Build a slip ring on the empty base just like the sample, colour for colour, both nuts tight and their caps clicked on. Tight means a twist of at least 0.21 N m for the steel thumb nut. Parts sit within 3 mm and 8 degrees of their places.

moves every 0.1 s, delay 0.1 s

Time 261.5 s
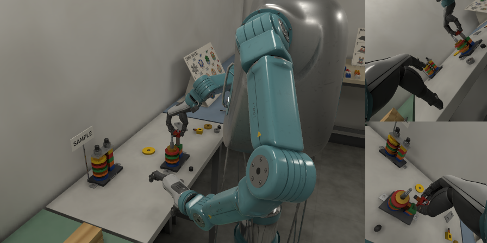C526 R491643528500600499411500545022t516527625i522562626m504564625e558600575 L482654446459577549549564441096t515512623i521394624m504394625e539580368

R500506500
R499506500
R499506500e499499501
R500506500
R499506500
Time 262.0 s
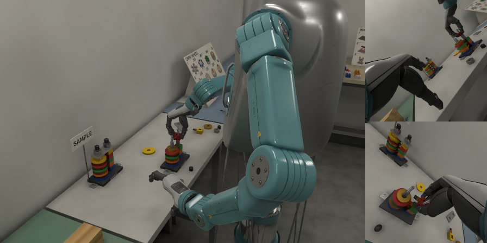C526 R491647528500600500411500545022t515527625i522562626m504564625e559600575 L482654446459577549549564441096t515512623i521394624m504394625e539580368

R500506500
R500506500
R500506500
R499505500
R499505500
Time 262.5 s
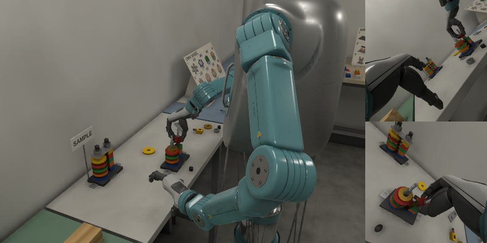C526 R491650528500600499411500545022t515527625i522562626m504564625e559600574 L482654446459577549549564441096t515512623i521394624m504394625e539580368

R499505500
R500506500
R500506500
R500506500
R500506500
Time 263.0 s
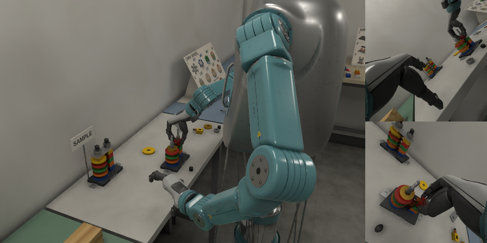C526 R491653528500600500411500545022t515527625i522562626m504564625e560601574 L482654446459577549549564441096t515512623i521394624m504394625e539580368

R500504499
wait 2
R500501500t501508498i499494498m500498499
Rt500503500i500498500m500499500
Rt500499500i500501500m500501500
Rt500499500i500501500m500502500
Rt500498500i500502500m500502500
Rt500498500i500502500m500503500
Rt501495500i500507500m500506500
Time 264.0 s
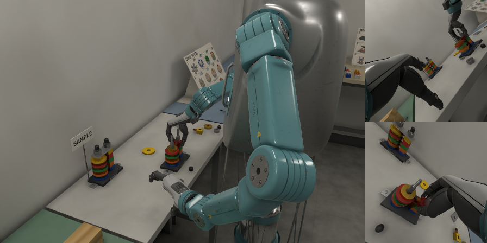C526 R491654528500600499411500545026t514524625i521565626m504566625e560601574 L482654446459577549549564441096t515512623i521394624m504394625e539580368

Rt501496500i500508500
Rt501498499
hold
Rt500501500
Ri500500499
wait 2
